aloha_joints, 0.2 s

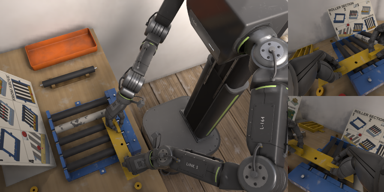R joints 14 6 -46 95 -2 -59 59, 466 71 895, 1 40 -92, 100 -1 0, 7, tips 13 29 104, 20 48 106, 6 49 104, -8 36 47, -18 35 43. L joints 68 59 -117 105 1 -23 118, 467 208 896, 0 -41 -91, -100 0 0, 7, tips 12 -28 104, 20 -48 106, 6 -48 104, -9 -36 47, -18 -35 42. Torso joints 866. Base. Camera 601 460 1905, -25 -41 -88, -91 41 7
[1.193, 1.035, -2.040, 1.828, 0.025, -0.399, 2.062, 0.09, 0.012, -0.028, 0.104, 0.020, -0.048, 0.106, 0.006, -0.048, 0.104, -0.009, -0.036, 0.047, -0.018, -0.035, 0.042, 0.242, 0.108, -0.812, 1.651, -0.027, -1.032, 1.034, 0.09, 0.013, 0.029, 0.104, 0.020, 0.048, 0.106, 0.006, 0.049, 0.104, -0.008, 0.036, 0.047, -0.018, 0.035, 0.043, 0.866, 0.000, 0.000, 0.000]

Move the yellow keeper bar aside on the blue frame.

[1.148, 1.023, -2.013, 1.794, -0.008, -0.388, 2.078, 0.00, 0.014, -0.045, 0.098, 0.018, -0.037, 0.102, 0.005, -0.043, 0.102, -0.009, -0.036, 0.047, -0.018, -0.034, 0.043, 0.238, 0.103, -0.813, 1.611, -0.035, -0.989, 1.038, 0.00, 0.013, 0.047, 0.097, 0.018, 0.038, 0.101, 0.005, 0.042, 0.101, -0.009, 0.035, 0.047, -0.018, 0.035, 0.043, 0.866, 0.000, 0.000, 0.000]
